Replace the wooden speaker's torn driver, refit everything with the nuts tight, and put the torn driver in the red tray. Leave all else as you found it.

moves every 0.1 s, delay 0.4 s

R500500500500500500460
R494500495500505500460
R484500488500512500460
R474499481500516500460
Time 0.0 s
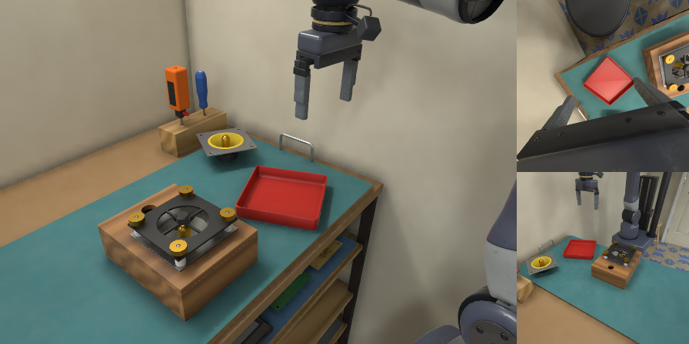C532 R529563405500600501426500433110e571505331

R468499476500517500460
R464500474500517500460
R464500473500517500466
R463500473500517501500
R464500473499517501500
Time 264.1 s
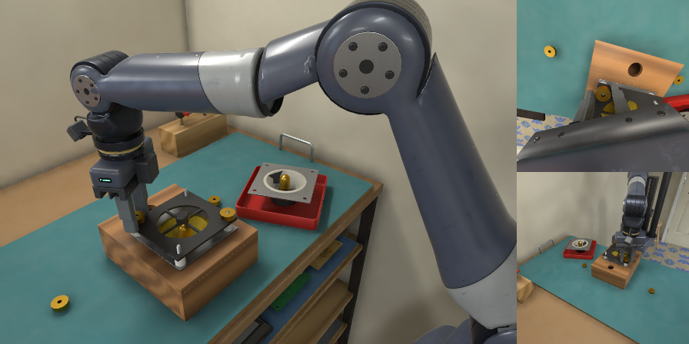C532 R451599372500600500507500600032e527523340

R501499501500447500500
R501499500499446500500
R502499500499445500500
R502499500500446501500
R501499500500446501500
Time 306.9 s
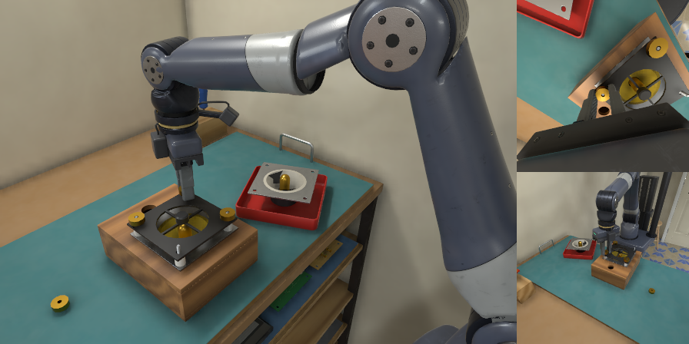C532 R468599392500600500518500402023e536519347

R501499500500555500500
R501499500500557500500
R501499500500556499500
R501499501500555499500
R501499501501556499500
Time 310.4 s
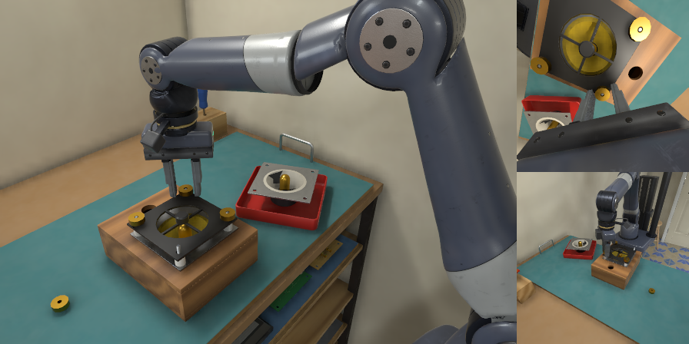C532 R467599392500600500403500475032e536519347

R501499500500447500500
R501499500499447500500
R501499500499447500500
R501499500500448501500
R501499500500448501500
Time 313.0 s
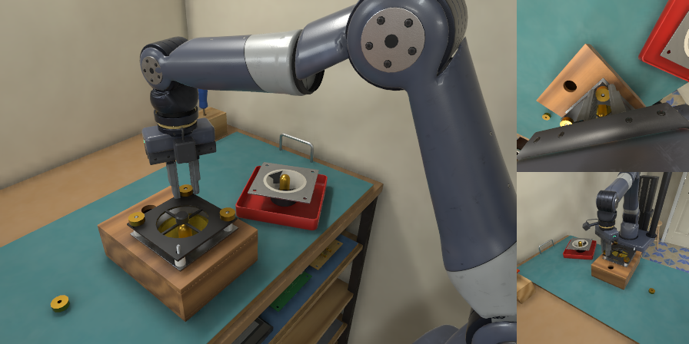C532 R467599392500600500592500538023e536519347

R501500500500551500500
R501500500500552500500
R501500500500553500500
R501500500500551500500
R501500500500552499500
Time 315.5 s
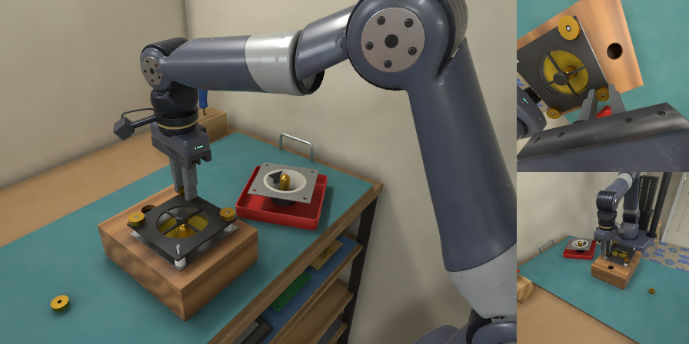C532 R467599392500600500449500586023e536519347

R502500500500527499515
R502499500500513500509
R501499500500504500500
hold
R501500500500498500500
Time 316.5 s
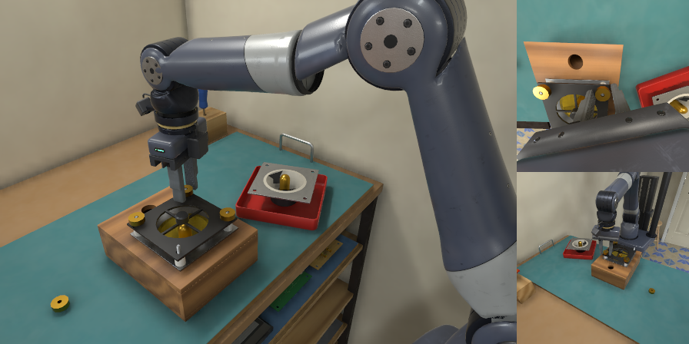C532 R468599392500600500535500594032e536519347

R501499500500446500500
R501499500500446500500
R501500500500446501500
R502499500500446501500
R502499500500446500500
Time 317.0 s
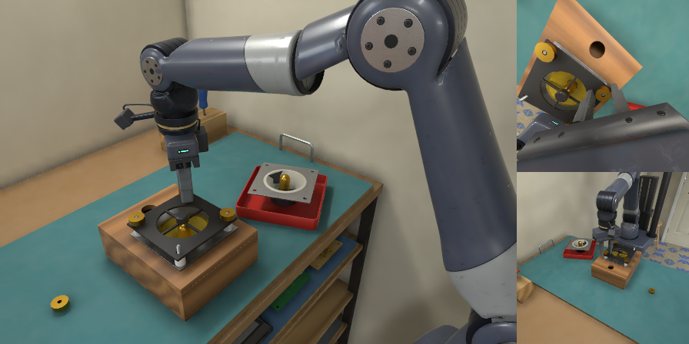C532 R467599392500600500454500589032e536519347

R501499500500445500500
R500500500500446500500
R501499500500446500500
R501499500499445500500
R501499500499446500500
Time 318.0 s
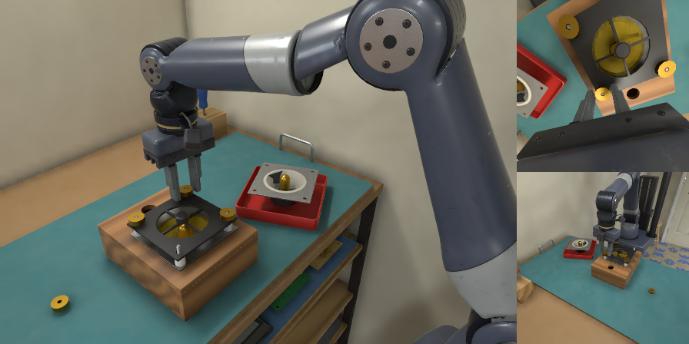C532 R467599392500600500441500419032e535519347

R501499500500446500500
R501500500500447500500
R501500500500446501500
R501499500500445501500
R501499500500447500500
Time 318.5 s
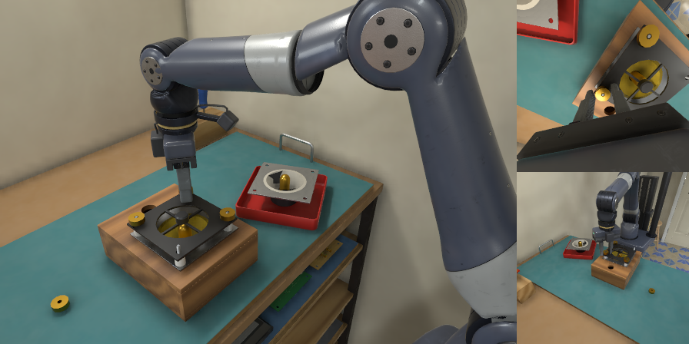C532 R468599392500600500538500407032e536519347

R501499500500446500500
R501499500500445500500
R501499500500449501500
R501500499500468500500
R502499499500489500500
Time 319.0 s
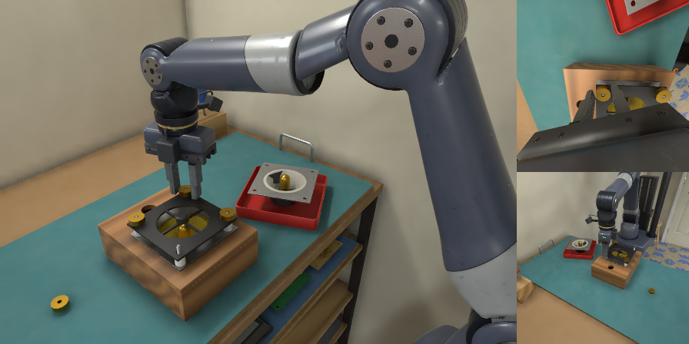C532 R467599392500600500600500492032e536519347

R501499500
hold
R501500500500498500500
R501499500500490500500
R501499500500484500500
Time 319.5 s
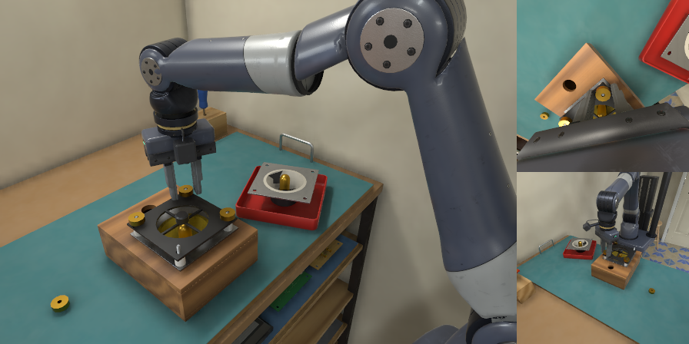C532 R467599392500600500591500540032e536519347

R501499500500488500500
hold
hold
R501499499500500501468
hold
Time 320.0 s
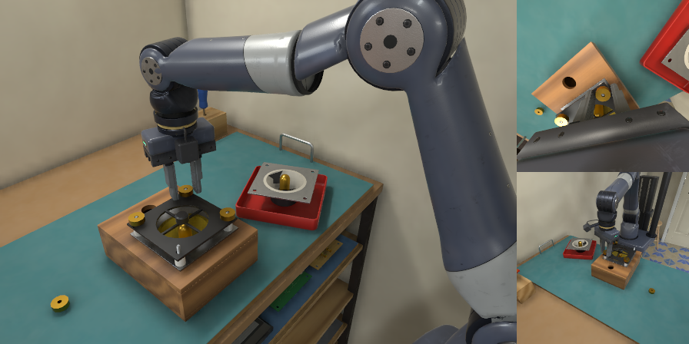C532 R467599392500600500584500554032e535519347

R502499500500500500500
hold
hold
hold
R501499500500513500500
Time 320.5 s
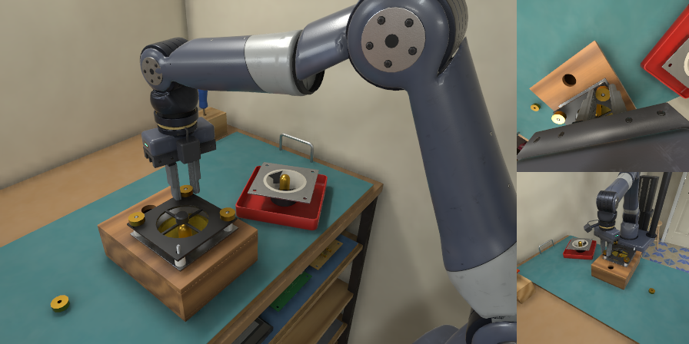C532 R467599392500600500583500555024e536519347

R501499500500528500500
R501499500500541500500
R501500500500550500500
R501499500500553500500
R501499500500553500500
R501499500500554499500
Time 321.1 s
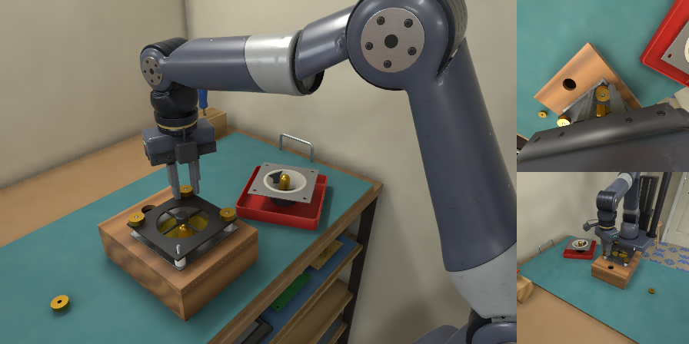C532 R467599392500600500598500521023e536519347

R501499500500555499500
R501499500500555499500
R501499500500554500500
R501499500500555500500
R501499500500555499500
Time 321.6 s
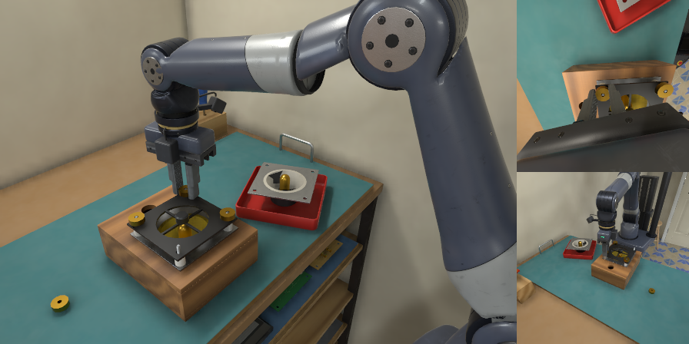C532 R468599392500600500577500436023e536519347

R501499500500555499500
R501499500500554500500
R501499500500555500500
R501499500500554500500
R501499500500554500500
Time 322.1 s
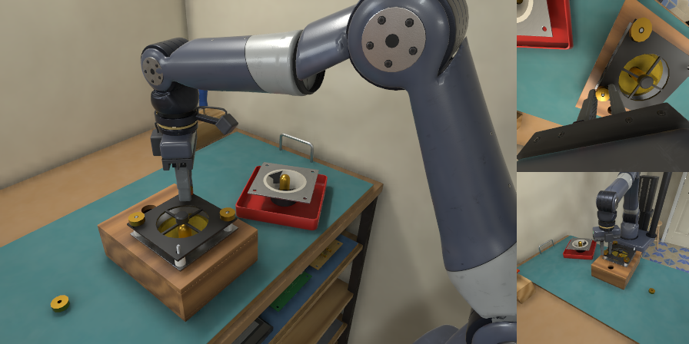C532 R468599392500600500486500401023e536519347

R501499500500554500500
R501499500500554500500
R501499500500555499500
R501499500500554499500
R501499500500554499500
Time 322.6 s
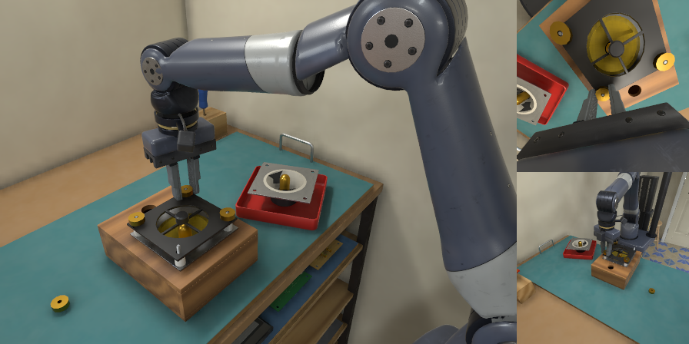C532 R468599392500600500408500460023e536519347

R501499500500555499500
R501499500501552499500
R501499500501542500500
R501499500500530500500
R501499500500517500500
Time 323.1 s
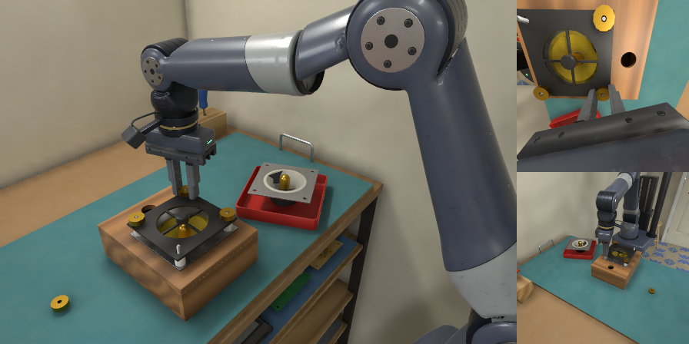C532 R467599392500600500418500557023e536519347

hold
hold
R501499500500513500500
R501499500500523500500
R501499500500517500500
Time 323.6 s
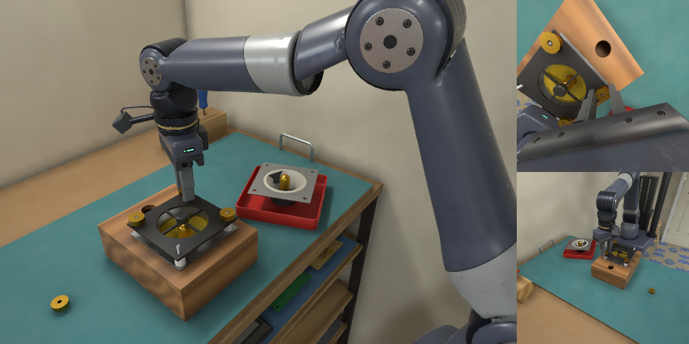C532 R467599392500600500460500592024e536519347

R502499500500507500500
hold
hold
R501500500500512500500
R501500500500522500500
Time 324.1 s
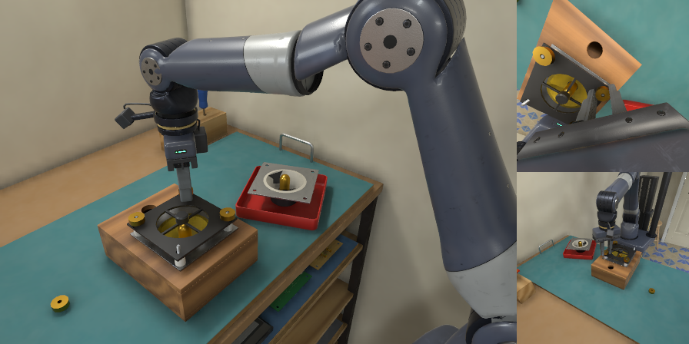C532 R467599392500600500480500598025e536519347

R501499500500516500500
R501499500500506500500
hold
hold
R501499500500511500500
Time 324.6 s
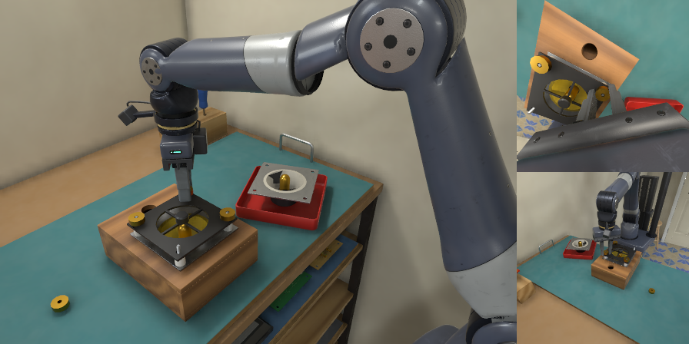C532 R467599392500600500500500600024e536519347

R501499500500521500500
R501499500500516500500
hold
hold
hold
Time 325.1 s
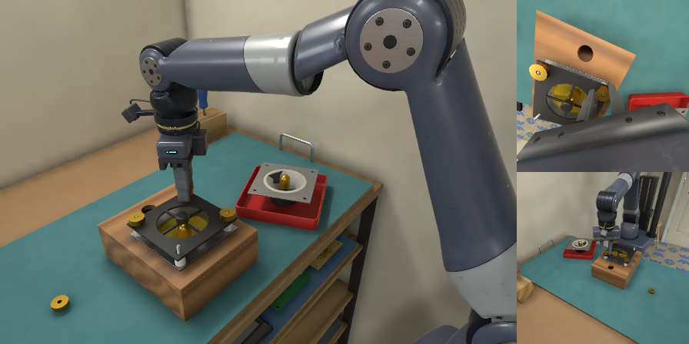C532 R467599392500600500516500599023e535519347

hold
R502499500
hold
hold
R502499500500502500515
R502499500500502500509
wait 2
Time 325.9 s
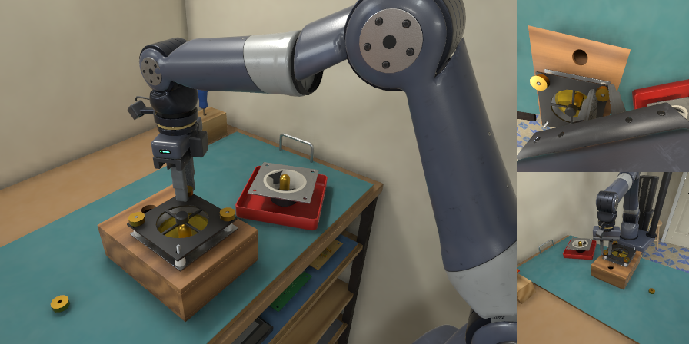C532 R467599392500600500521500598023e535519347

R501500499500493501500
R501500499500481501500
R502499500500468500500
R501499500500457500500
R501499500500457500500
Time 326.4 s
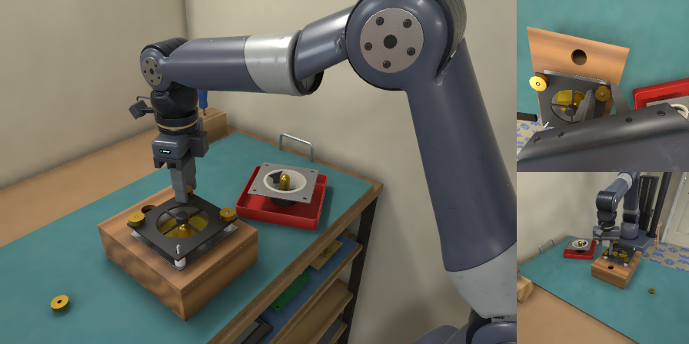C532 R468600392500600500518500598032e536519347

R501499500500466500500
R501499500500480500500
hold
hold
hold
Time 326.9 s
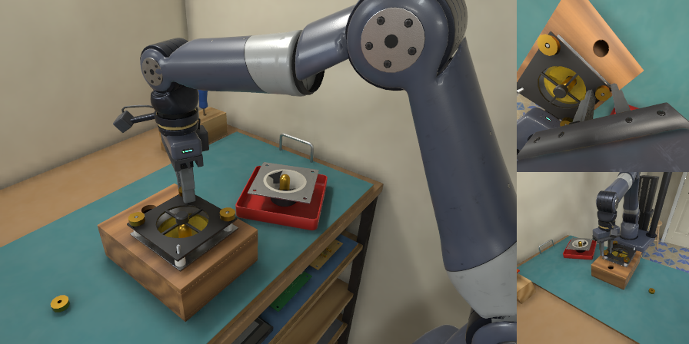C532 R468599392500600500453500588032e536519347

R501499500500500501468
hold
hold
hold
hold
hold
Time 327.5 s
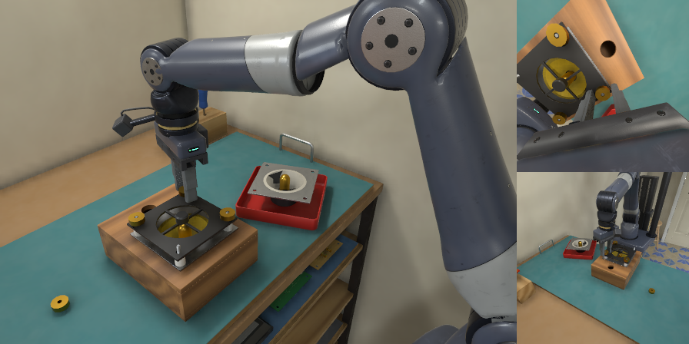C532 R468599392500600500447500585024e536519347

hold
hold
R501500499500512500500
R501500499500522500500
R502500500500518500500
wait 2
R502499500500501499515
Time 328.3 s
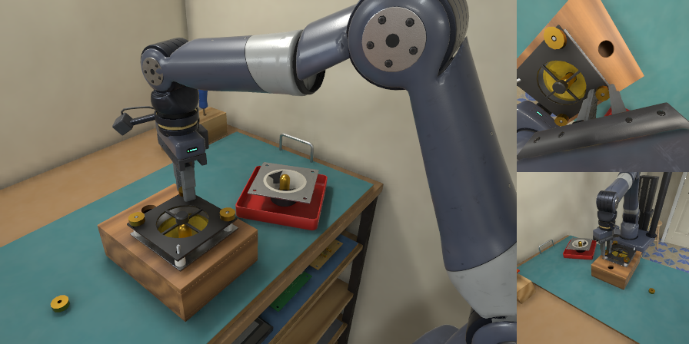C532 R467599392500600500460499591025e536519347

hold
R501499500500501500500
hold
R501497499500499500500
R499485497500494500500
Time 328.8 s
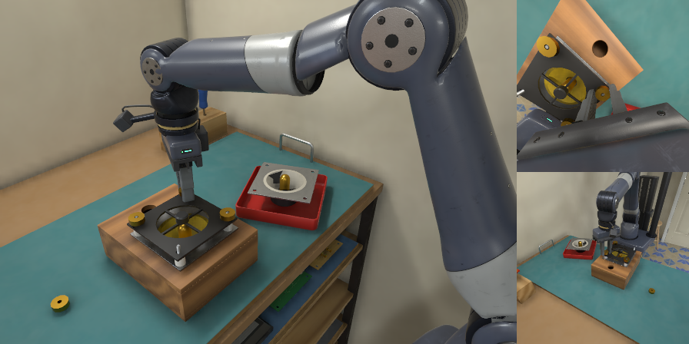C532 R468599392500600500465500594035e536519347

R494473493500489500500
R481477481500486501500
R468490469499485500500
R462498463499485500500
R461499463500485500500
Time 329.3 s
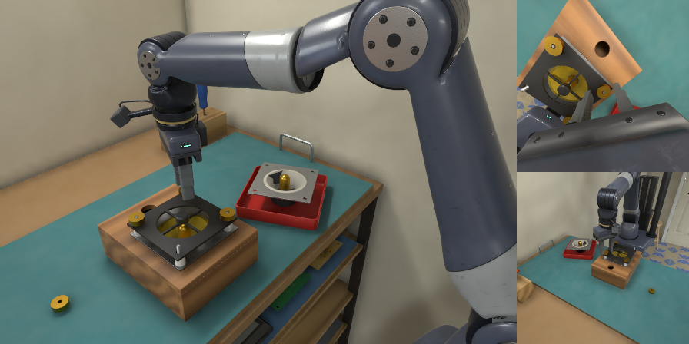C532 R466593391500600500458500591040e536519346

R461499462500485500500
R461500462500485500500
R462501463500485501500
R462504463500485501500
R466514467499486501500
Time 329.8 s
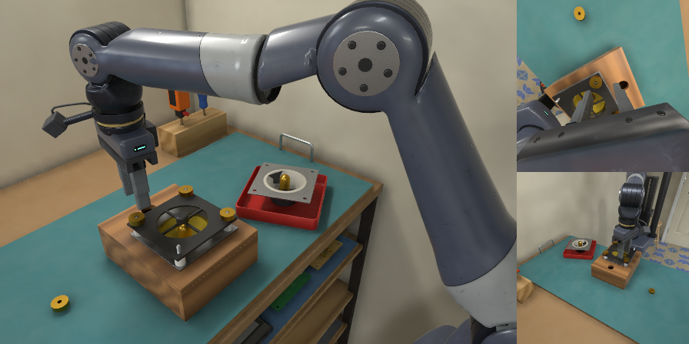C532 R446591372501600500434500575040e524525341

R471527472499486500500
R480538480500485500500
R488543487500485501500
R495536494500485501500
R499525498500487501500
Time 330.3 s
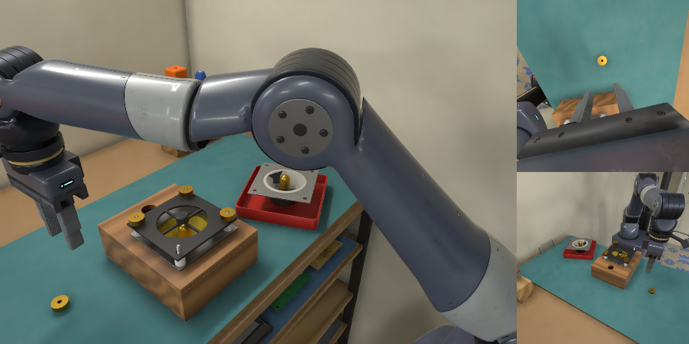C532 R425600353501600500414501552040e509538335

R501512500500492501500
hold
hold
hold
hold
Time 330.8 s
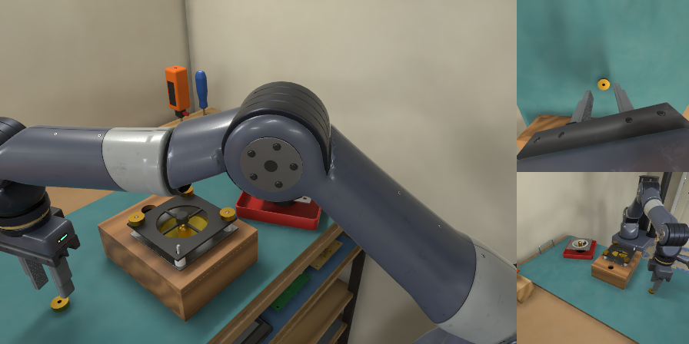C532 R423614350500600500405500533040e505542333

R501506501
R500513502
R500517501
R501516500
R502513500
R501508500
R501503500
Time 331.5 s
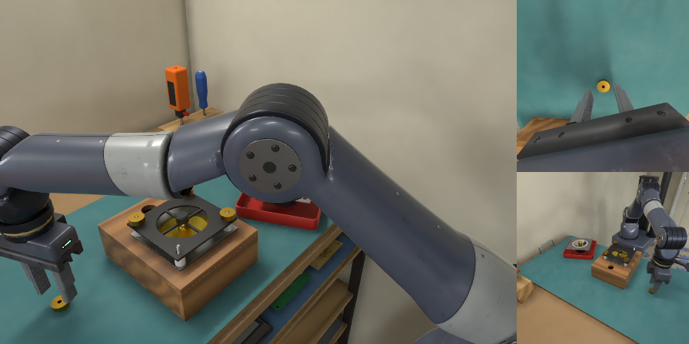C532 R422618351500600500405500532040e504544334

R501501500
hold
R501499500500500500460
hold
hold
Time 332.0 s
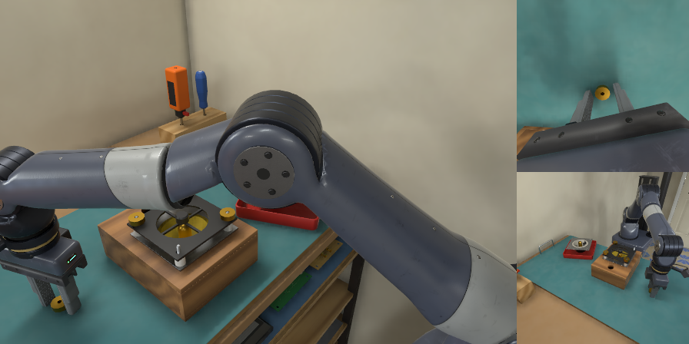C532 R422623351500600500405500532040e503545334

hold
R502497500500499500500
R502489500500492500500
R501479500500484500500
R501467500499481500500
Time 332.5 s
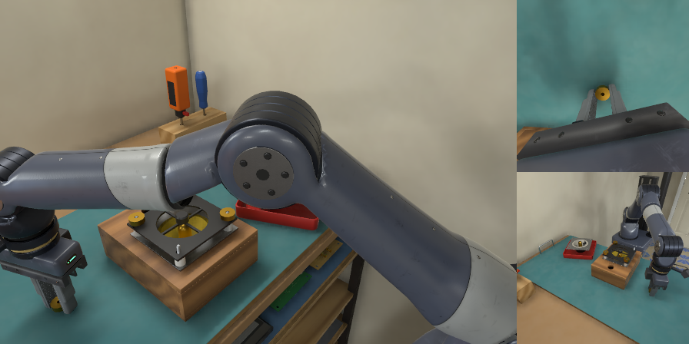C532 R422624351500600500405500532024e503545334

R501461500499481500500
R502463500500481500500
R502472500500482500500
R501484500500488500500
hold
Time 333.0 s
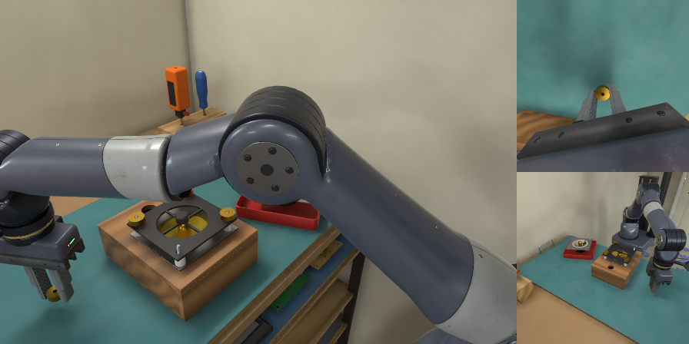C532 R422613351500600500401500510024e505542334

hold
R504485500500492500500
R509472500500484500500
R521466502500481501500
R534468503500481500500
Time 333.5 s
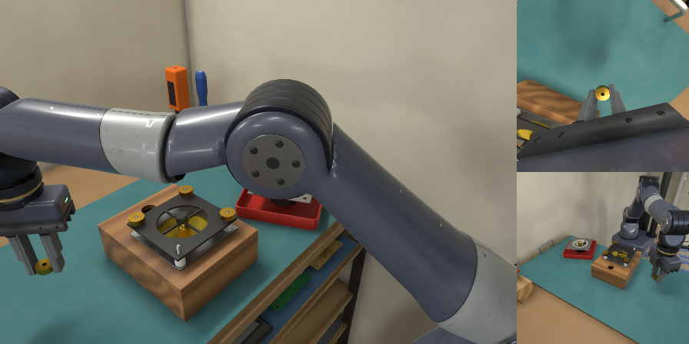C532 R422604351500600500401500489024e505542334

R545477504500481500500
R550489504500481500500
R552496505500481500500
R552498505500481499500
R551499505500481499500
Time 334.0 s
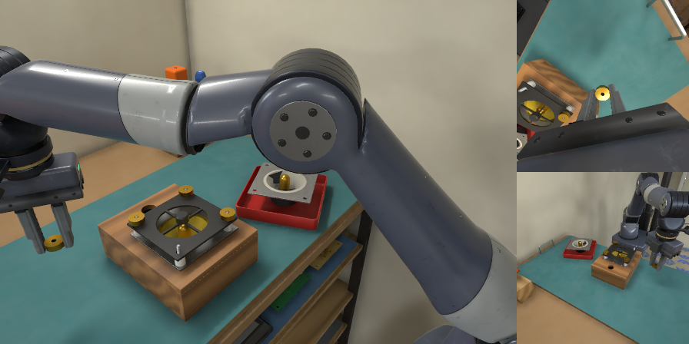C532 R433590352500600500408500460024e518527333

R548499505500481500500
R537500503500481500500
R525501502500480499500
R512501501500476499500
R504499501499470500500
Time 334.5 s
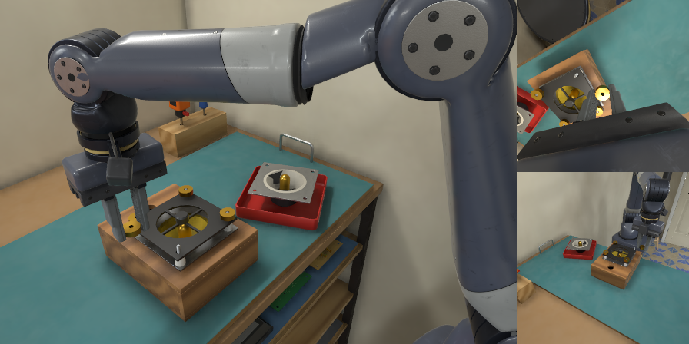C532 R460589354500600500429500430024e542512330

R501499501499461500500
R500499501500452500500
R500499500500448501500
R501499500500449501500
R501499500500460500500
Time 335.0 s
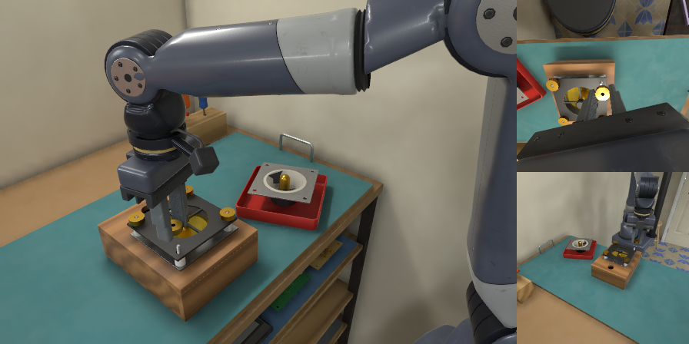C532 R469589355500600500479500402024e547510329

R501499500500473500500
R501500500500486500500
hold
hold
R501499500500500500500
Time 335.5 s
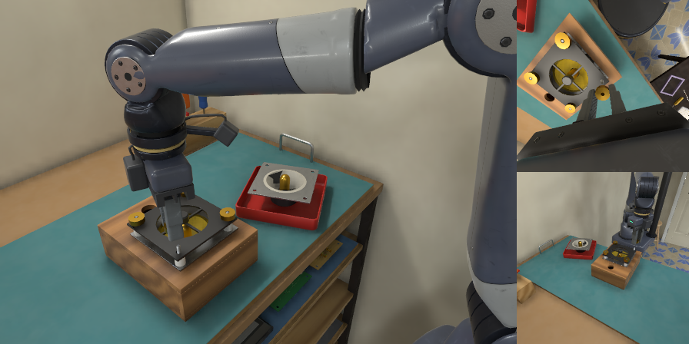C532 R469589355500600500551500414024e547510329

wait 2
R503506501
R505513502
R504514502
R502511501
R501508500
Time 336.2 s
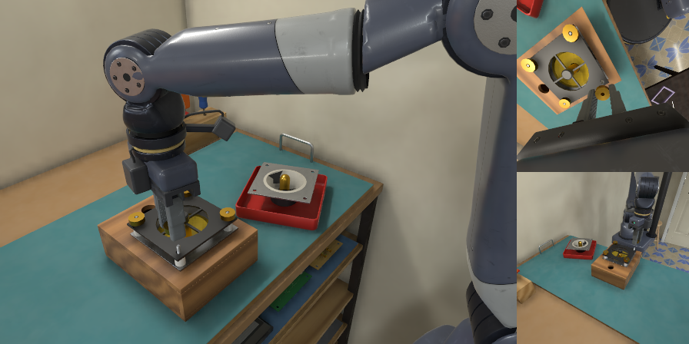C532 R469590355500600500558500418024e547510329

R501506500
R501506500
R501506500
R501505500
R501503500
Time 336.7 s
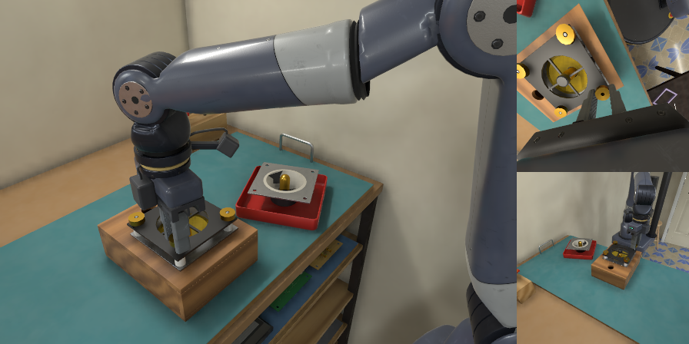C532 R470596355500600500558500418024e546511330

hold
hold
hold
R501499501500512500500
R501499501500526500500
